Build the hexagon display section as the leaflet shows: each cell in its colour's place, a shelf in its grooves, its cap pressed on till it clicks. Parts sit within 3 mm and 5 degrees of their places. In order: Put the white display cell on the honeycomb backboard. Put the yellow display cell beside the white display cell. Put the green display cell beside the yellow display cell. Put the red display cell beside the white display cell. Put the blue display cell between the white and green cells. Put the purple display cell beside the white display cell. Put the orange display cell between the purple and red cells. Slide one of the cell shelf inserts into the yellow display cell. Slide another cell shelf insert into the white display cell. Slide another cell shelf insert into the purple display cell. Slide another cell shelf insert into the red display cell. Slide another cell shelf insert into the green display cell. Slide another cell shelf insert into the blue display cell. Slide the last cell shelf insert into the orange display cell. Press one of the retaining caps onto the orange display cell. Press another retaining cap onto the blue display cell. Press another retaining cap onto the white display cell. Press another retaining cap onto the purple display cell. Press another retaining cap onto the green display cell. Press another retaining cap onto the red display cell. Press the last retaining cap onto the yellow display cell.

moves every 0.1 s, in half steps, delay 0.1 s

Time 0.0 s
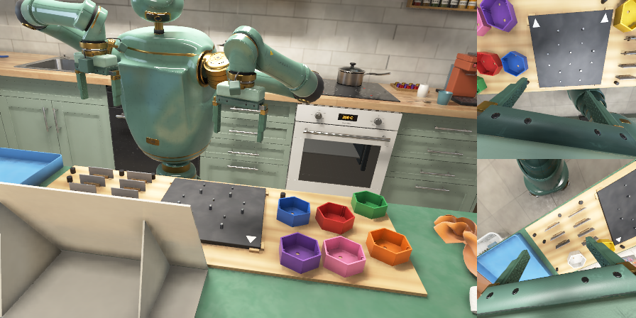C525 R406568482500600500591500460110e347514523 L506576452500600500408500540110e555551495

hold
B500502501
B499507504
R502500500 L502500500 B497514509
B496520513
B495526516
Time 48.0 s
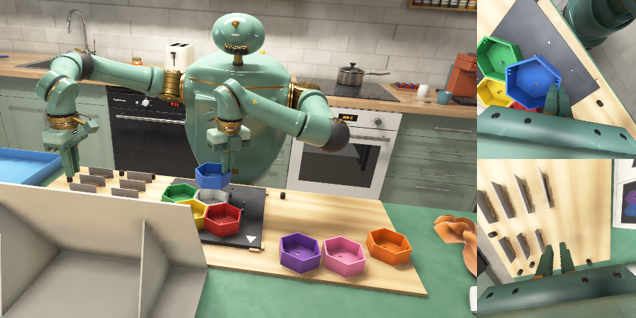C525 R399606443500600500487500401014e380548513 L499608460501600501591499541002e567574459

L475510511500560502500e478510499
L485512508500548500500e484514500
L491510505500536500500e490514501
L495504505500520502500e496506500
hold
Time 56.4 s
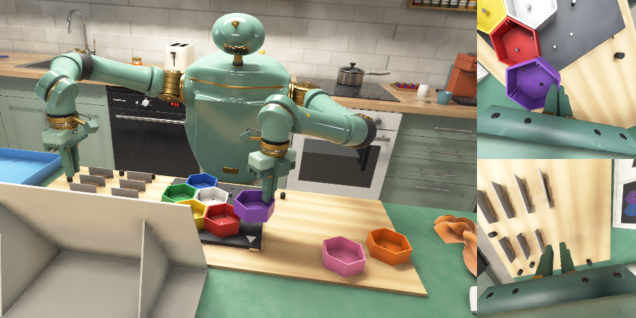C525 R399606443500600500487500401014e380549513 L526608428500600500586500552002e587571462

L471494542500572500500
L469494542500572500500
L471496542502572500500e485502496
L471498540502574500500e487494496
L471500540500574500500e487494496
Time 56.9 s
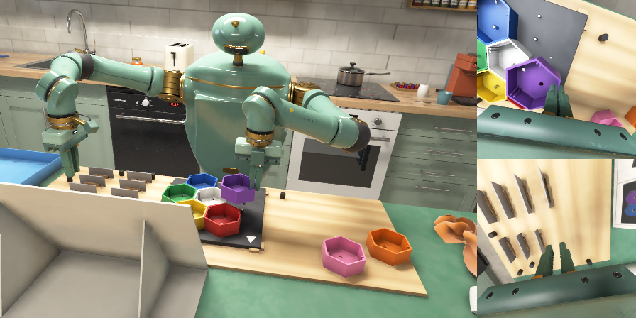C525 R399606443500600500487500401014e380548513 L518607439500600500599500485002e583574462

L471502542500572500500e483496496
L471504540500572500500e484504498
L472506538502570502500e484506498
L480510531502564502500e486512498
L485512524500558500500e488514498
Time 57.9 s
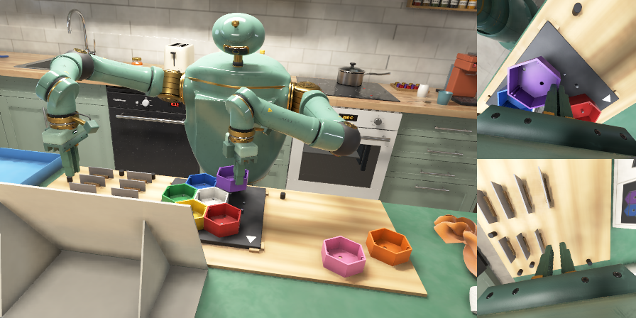C525 R399606443500600500487500401014e380549513 L508611453500600501539501408002e577577460

L500498500500500500500
hold
L500502500
L500506500500500498500
L498514500
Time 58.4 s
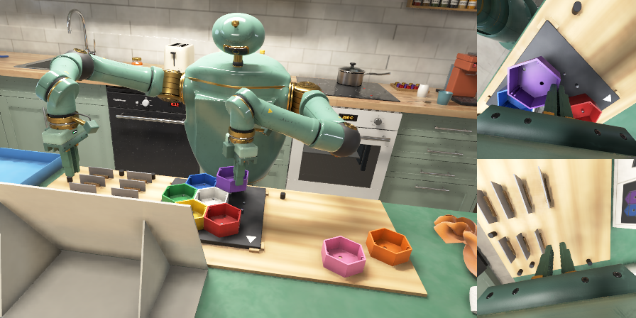C525 R399606443500600500487500401014e380549513 L508612452500600501539501408002e577578460

L496522500
L498524500
L500522500
L500520502
L500518502
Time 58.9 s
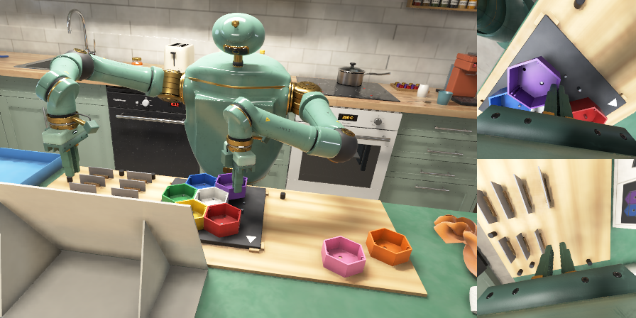C525 R399606443500600500487500401014e380549513 L508617452501600501539501408002e576582461

L500512500
L500508500
L500504502
L500502502
hold
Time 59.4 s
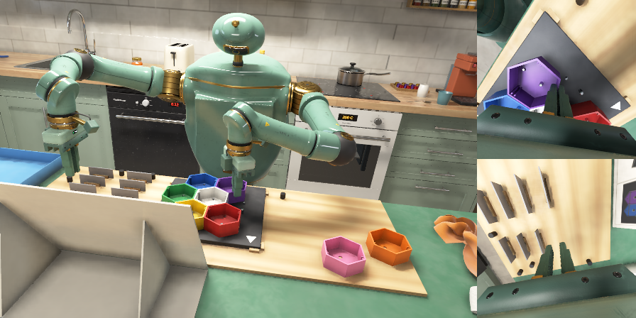C525 R399606443500600500487500401014e380548513 L508620452501600501539500408002e576585461

hold
L500502502502500500516
hold
L500502502500500500500
hold
L500494500
L500488500
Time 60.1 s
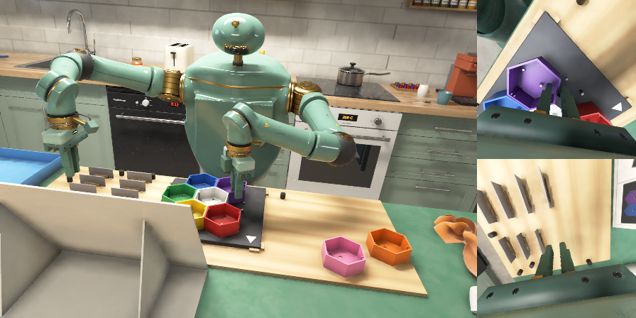C525 R399606443500600500487500401014e380549513 L508621452501600501539501408018e576585461

L500480502
L502474502
L513472494500494500500
L532472484500482500500
L555476475500474500500
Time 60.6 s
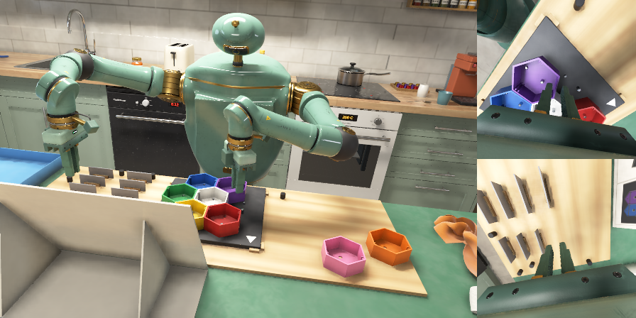C525 R399606443500600500487500401014e380549513 L509616452501600501540501409018e577580461

L576484464500472500500
L588488459500472500500
L592492458500472500500
L592494458500472500500
L590496459500474500500e556506527
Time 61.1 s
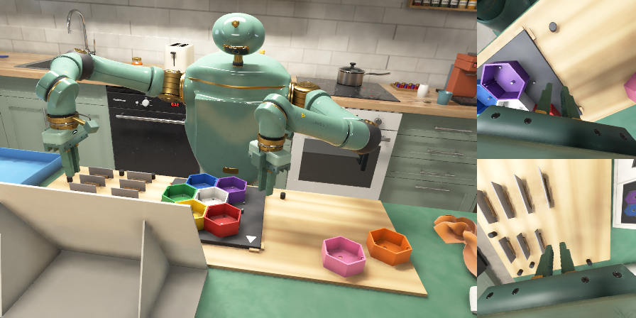C525 R399606443500600500487500401014e380549513 L529611442500600501562501422018e594576465

L589498457500474500500
L589500457498472498500
L590502459498472498500
L590504459500472500500
L592504458500472500500
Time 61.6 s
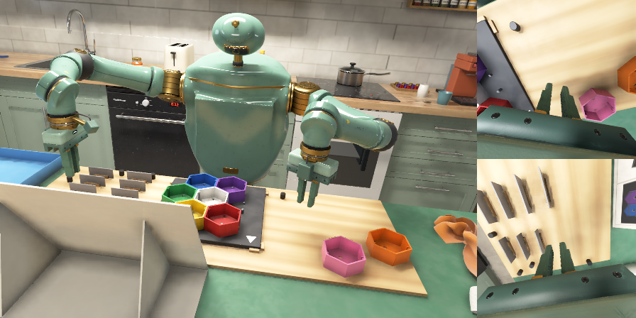C525 R399606443500600500487500401014e380549513 L553611430499600501581501441018e607577473

L590506459500474498500
L588508459498474498500
L586512461498472498500
L576514464500472498500
L561516472500472498500
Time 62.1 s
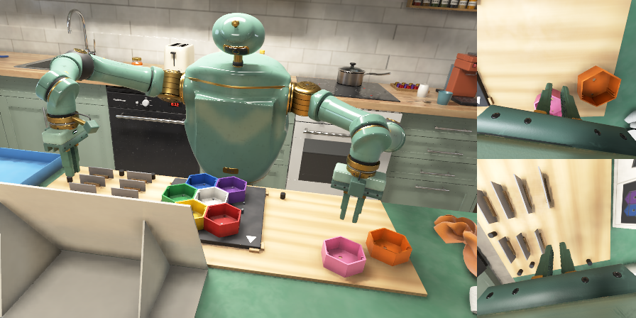C525 R399606443500600500487500401014e380549513 L578614418499600501593501464018e614578477

L542518481498474498500
L529518486498474500500
L517514492498480500500
hold
L500502500500498498500
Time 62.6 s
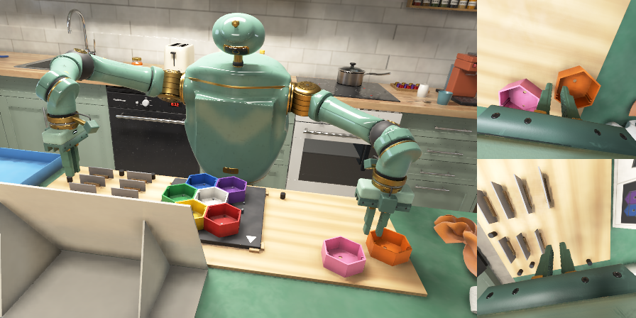C525 R399606443500600500487500401014e380549513 L589618413499600500599501487018e614580478

hold
hold
L500508502
L500518502
L500522502
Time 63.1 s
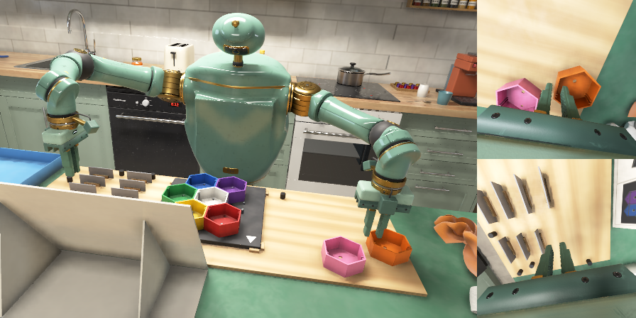C525 R399606443500600500487500401014e380549513 L589620413500600500599500488018e614580478

L500518500
L500514500
L500508502
L500504502
hold
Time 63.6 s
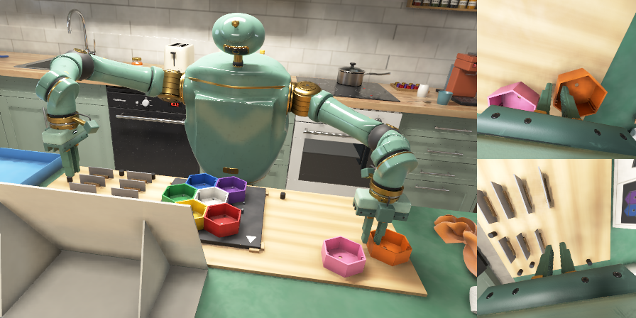C525 R399606443500600500487500401014e380549513 L589624413500600500599500488018e614583479

hold
hold
L500498502500500500482
hold
hold
hold
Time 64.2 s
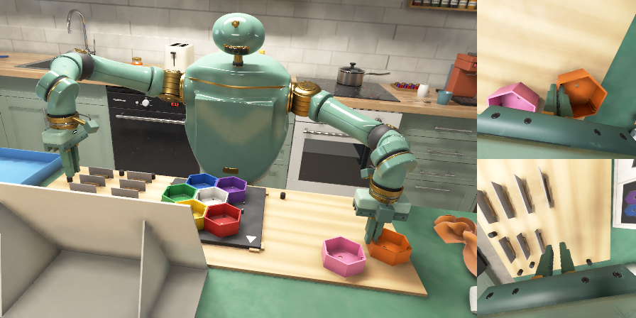C525 R399606443500600500487500401014e380549513 L589624413500600500599500488002e614583479

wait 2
L500492500
L500484500500498500500
L496476502500484500500
L491470505500468500500
L479466511500452500500
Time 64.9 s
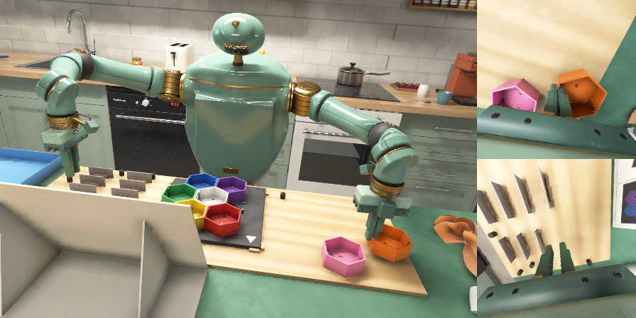C525 R399606443500600500487500401014e380549513 L589622413500600500600500493002e614581478

L467464514500440500500
L454466520500432500500
L444470523500426500500
L441474526500422500500
L437478526500422500500
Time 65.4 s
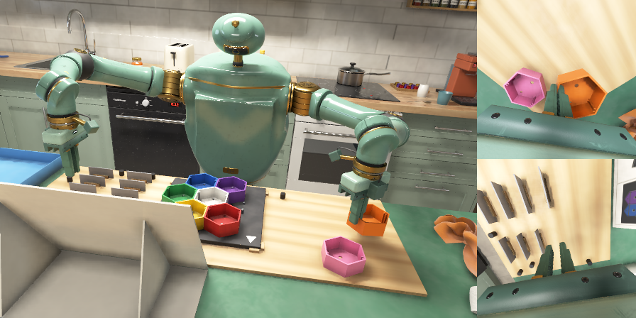C525 R399606443500600500487500401014e380549513 L577613418500600500583500555002e614573478

L435482526500422500500
L435484526500422500500
L437486526500422500500
L437490528500422500500
L437492528500422502500
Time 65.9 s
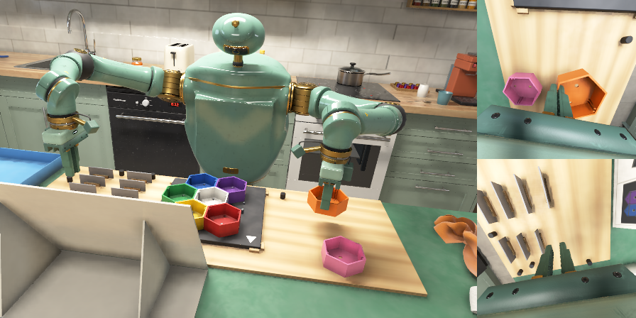C525 R399606443500600500487500401014e380549513 L559609425501600500524500597002e611565475

L435492526500422502500
L435494526500422500500
L435496528500422500500
L437496528500422502500
L437498528500422502500
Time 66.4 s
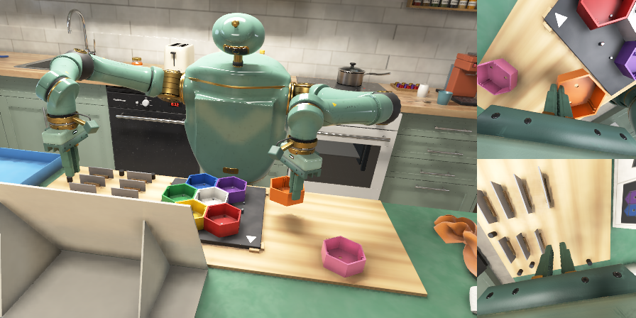C525 R399606443500600500487500401014e380549513 L542608432501600500452500587002e603556471

L437502528500422502500
L439504526500422502500
L450506520500430500500
L464508517500438500500
L475510513500450502500
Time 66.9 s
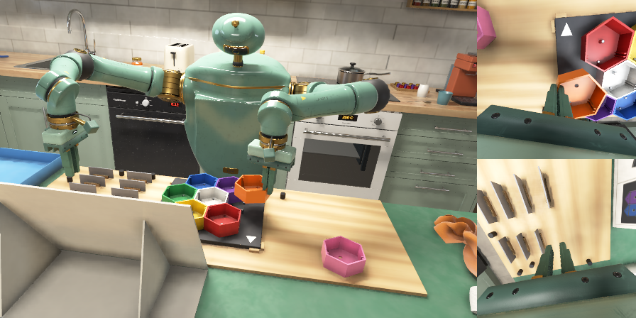C525 R399606443500600500487500401014e380549513 L526609438501600501406501535002e592548468

L483512508500462502500
L490508503500480502500
hold
L500498502
hold
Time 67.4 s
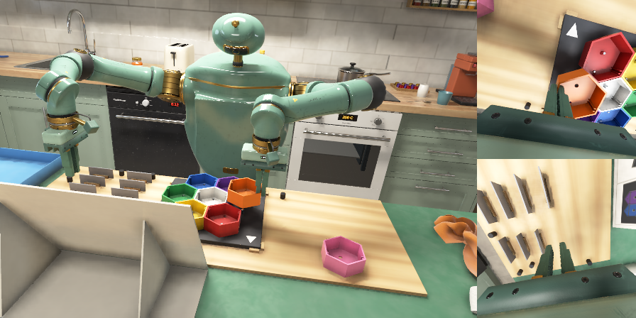C525 R399606443500600500487500401014e380549513 L523611440500600501401500513002e589546467

L502500502
L502506502500498500500
L500514502
L498522502
L496526502
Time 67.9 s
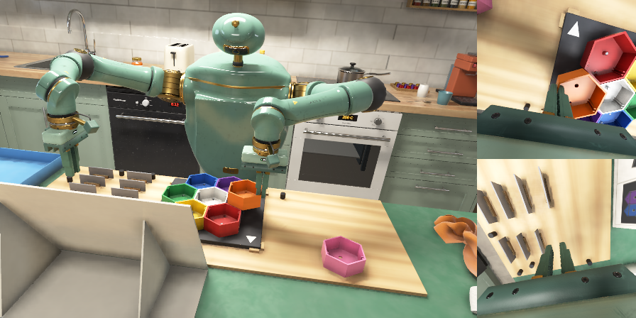C525 R399606443500600500487500401014e380549513 L523614440500600501401500512002e589547467

L496524502
L498522502
L500518502
L500516502
L500514502
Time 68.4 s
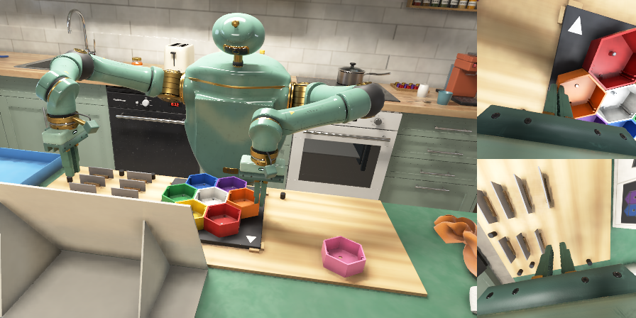C525 R399606443500600500487500401014e380549513 L523620440500600501401500512002e588551466

L500510502
hold
hold
L500502502500500500500
hold
hold
